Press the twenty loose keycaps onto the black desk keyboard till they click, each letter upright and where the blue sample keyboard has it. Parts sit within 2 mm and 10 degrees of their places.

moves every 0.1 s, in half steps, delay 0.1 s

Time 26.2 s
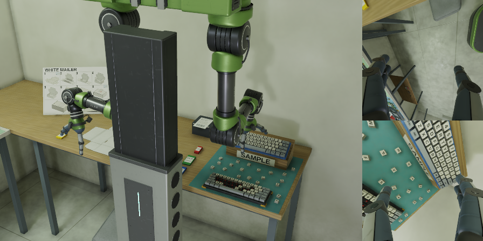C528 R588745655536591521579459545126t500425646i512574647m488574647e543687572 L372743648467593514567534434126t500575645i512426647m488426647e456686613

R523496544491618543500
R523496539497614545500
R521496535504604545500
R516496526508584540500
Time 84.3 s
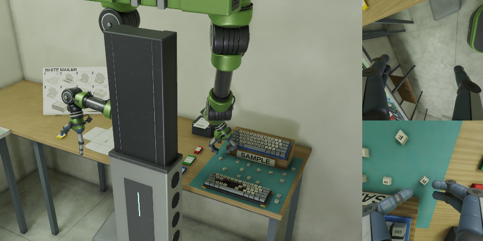C528 R553777677500600500403500524034t500474630i512525631m488525631e539679606 L372743648467593514567534434126t500575645i512426647m488426647e456686613

hold
R500512497t500502499i500499499m500499499
R499524494t500504498i500497499m500497499
R499536494t500505500i500495500m500495500
R499540494501498498500t500504500
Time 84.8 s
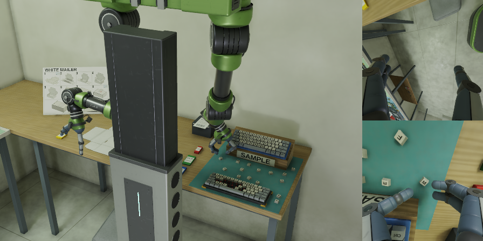C528 R553779677500600500403500524032t500475629i512524630m488524630e539678608 L372743648467593514567534434126t500575645i512426647m488426647e456686613

R501536496t500499500i500500501m500500501
R500528497t500502499i500498499m500498499
R500518497t500501500i500499500m500498500
R500508497t500502500i500498499m500498499
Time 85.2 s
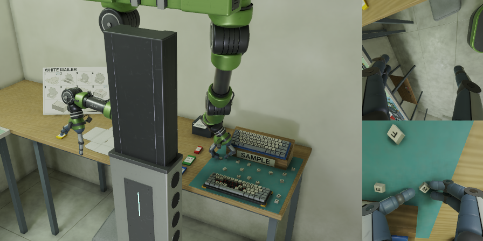C528 R553785677500600500403500523026t500478629i512521631m488521631e539675613 L372743648467593514567534434126t500575645i512426647m488426647e456686613

Rt500503499i500497499m500497499
Rt500502500i500497500m500497500
Rt500504501i500496501m500496501
Ri500496501m500496501
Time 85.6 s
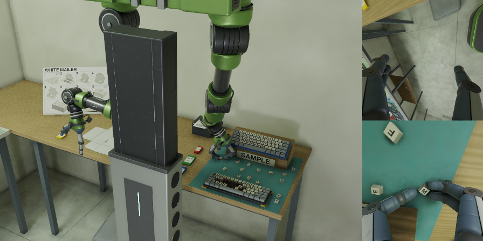C528 R553786677500600500403500523020t500481628i512518630m488518630e539674615 L372743648467593514567534434126t500575645i512426647m488426647e456686613

Rt500504501i500495501m500496501
Rt500505500i500495500m500495500
Rt500505500i500495500m500495500
Rt500501500i500499500m500499500
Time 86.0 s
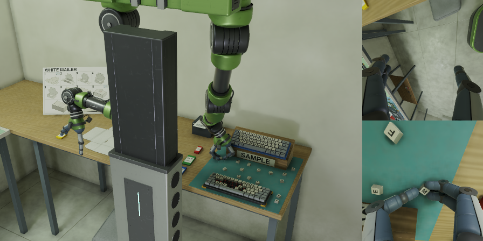C528 R553786677500600500403500523011t500485630i512513631m488514631e539674615 L372743648467593514567534434126t500575645i512426647m488426647e456686613

Rt500502498i500498498m500498498
Rt500504497i500496497m500497497
hold
Rm500496498
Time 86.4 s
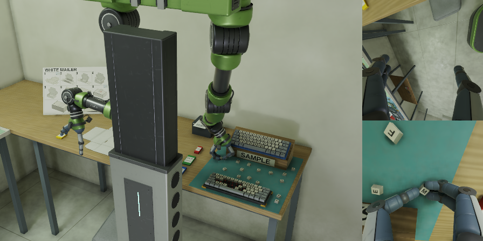C528 R553786677500600500403500523010t500486629i512513631m488513631e539674615 L372743648467593514567534434126t500575645i512426647m488426647e456686613

hold
hold
R502494497
R502490497
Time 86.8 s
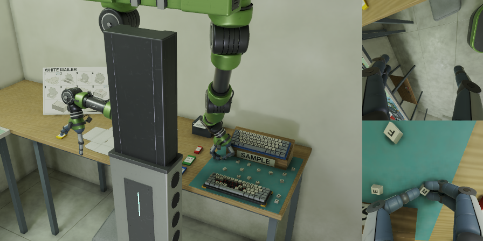C528 R553786677500600500403500523009t500486629i512512631m488514631e539674615 L372743648467593514567534434126t500575645i512426647m488426647e456686613

R502478497502502501500
R500466497502506501500
R500458497500518503500
R500454497499532502500
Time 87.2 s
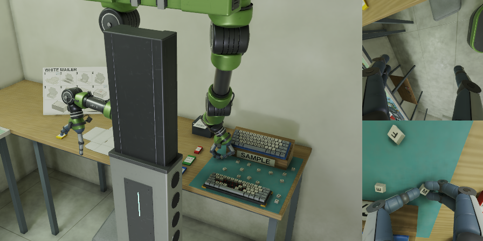C528 R553783677500600500403500524009t500487628i512512631m488513631e539677611 L372743648467593514567534434126t500575645i512426647m488426647e456686613

R501460498499548502500
R501468498502562501500
R501480498502572501500
R501488496502578501500
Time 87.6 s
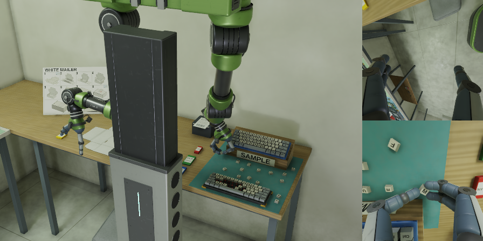C528 R553777676499600501411499546009t500487628i512512631m488513631e540677610 L372743648467593514567534434126t500575645i512426647m488426647e456686613

R502494484500578503500
R506498467500578503500
R511498444500578503500
R516500423499578502500
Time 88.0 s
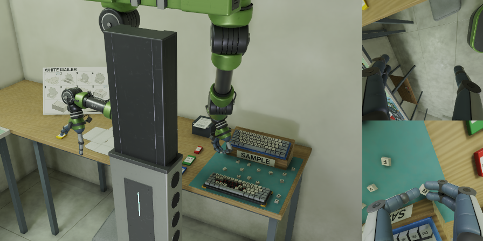C528 R553776675499600503439497579009t500487628i512512631m488513631e542676613 L372743648467593514567533434126t500575645i512426647m488426647e456686613

R519498405502578501500
R519498398502578501500
R520498394502578501500
R522500395502578501500
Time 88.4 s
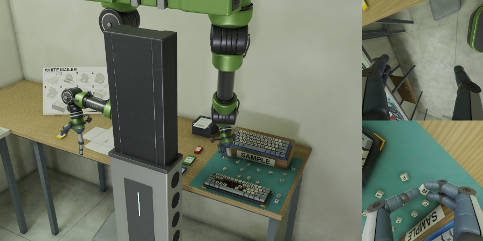C528 R556776662500600504479496598009t500487628i512512631m488513631e544682599 L372743648467593514567534434126t500575645i512426647m488426647e456686613

R522500395500578500500
R520500394500578500500
R520500394501580498500t500502500m500495497
R520500394503580500500
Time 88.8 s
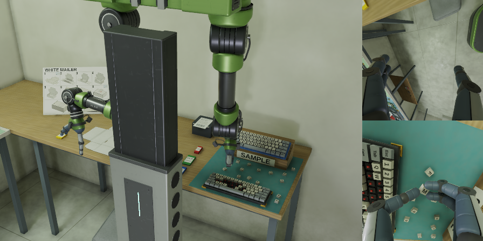C528 R560776645501600504522495597009t500487628i512512631m488513631e544686582 L372743648467593514567534434126t500575645i512426647m488426647e456686613

R520500394503578500500
R520498394501578498500
R519498395501578498500
R518500397501578498500
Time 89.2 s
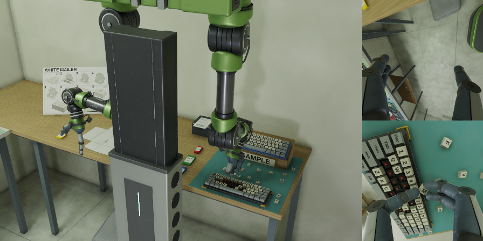C528 R563776628504600505562494578009t500486629i512511630m488513630e540687566 L372743648467593514567534434126t500575645i512426647m488426647e456686613

R517500401501574498500
R517500408501568498500
R513500428500554497500
R509500447500538497500
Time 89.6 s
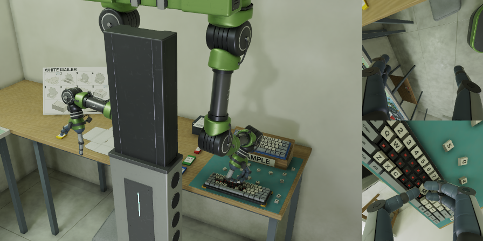C528 R566776612506600503589493546009t500486629i512511630m488513630e531686555 L372743648467593514567534434126t500575645i512426647m488426647e456686613

R504500471498522499500
hold
hold
hold
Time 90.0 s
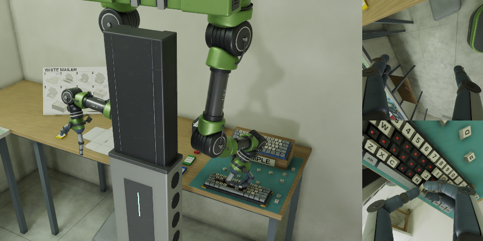C528 R567776605507600502595493530009t500486629i512511630m488513630e526685552 L372743648467593514567534434126t500575645i512426647m488426647e456686613

hold
hold
hold
R503500500
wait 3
R500504500
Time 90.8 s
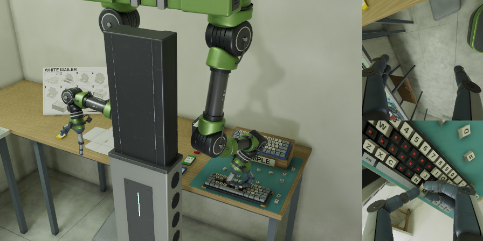C528 R568776605507600502595493530009t500486629i512511630m488513630e526685552 L372743648467593514567534434126t500575645i512426647m488426647e456686613

R502510501
R502514501502500501500
R503516500
R501514498
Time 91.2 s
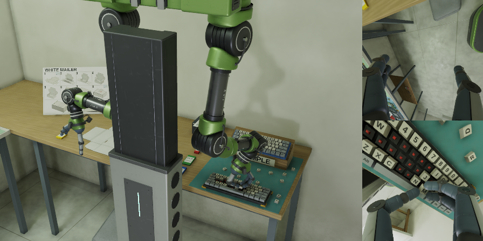C528 R568777605507600502595493530009t500486629i512511630m488513630e527685553 L372743648467593514567534434126t500575645i512426647m488426647e456686613

R501512498i500498500m500497499
Rt500501500i500499500m500499500
Rt500499500i500501500m500501500
Rt500497500i500502499m500502499
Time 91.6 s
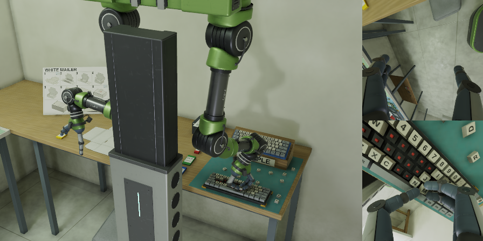C528 R568779605506600502595493529009t500486629i512511631m488513631e527685554 L372743648467593514567534434126t500575645i512426647m488426647e456686613

Rt500496500i500504500m500504500
Rt500496500i500505500m500504500
Ri500505500
hold
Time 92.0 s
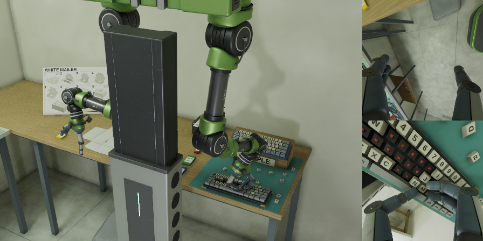C528 R568779605506600502595493529017t500482629i512515631m488517631e527685554 L372743648467593514567534434126t500575645i512426647m488426647e456686613

Rt500499500
R498494499
R498490499
R498490499
hold
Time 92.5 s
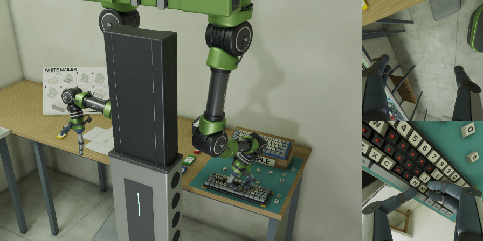C528 R568778605507600502595493529020t500481630i512518630m488518631e527685553 L372743648467593514567534434126t500575645i512426647m488426647e456686613

hold
R501498498
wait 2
R509500501501500498500
R516500505501500496500
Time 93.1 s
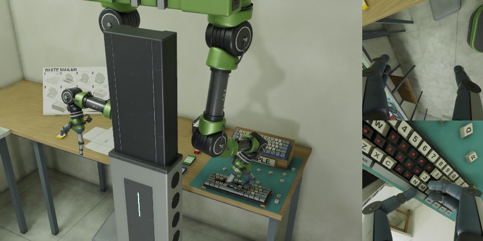C528 R568778605506600502595493529020t500481630i512518630m488518631e527685553 L372743648467593514567534434126t500575645i512426647m488426647e456686613

R523500506502502494500
R524502508
R518506506501500496500
R512510504
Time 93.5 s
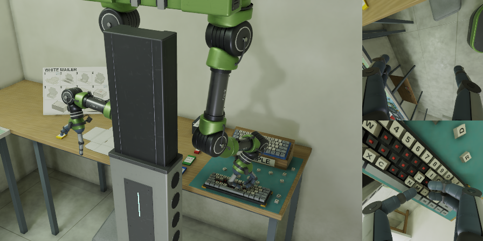C528 R571778606509600503595491529020t500481630i512518630m488518631e527685554 L372743648467593514567534434126t500575645i512426647m488426647e456686613

R504512501
hold
R500506497
hold
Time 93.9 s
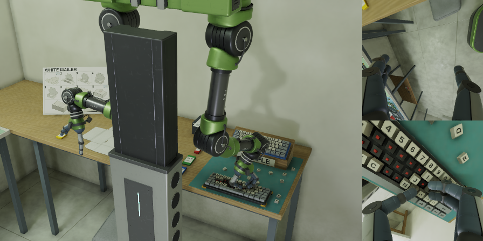C528 R572779607510599503595490529019t500481629i512518630m488518631e528685555 L372743648467593514567534434126t500575645i512426647m488426647e456686613

hold
R514498505500510500500t500495501i500504500m500504500
R529492511500520503500t500494501m500505500
R560488526499540504500t500491501i500507500m500507500
